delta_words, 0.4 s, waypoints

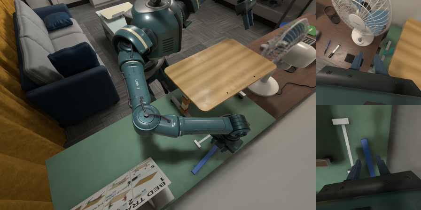R 246 648 201, 1 100 -1, 67 -1 -74, 44. L 462 410 759, 42 81 -40, -69 0 -72, 34. Base. Camera 697, -3 83 55, 100 4 0

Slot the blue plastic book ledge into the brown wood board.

R left 2 down 33 near 1 cw 1 tipright 1 L right 0 tipaway 0 B499500500
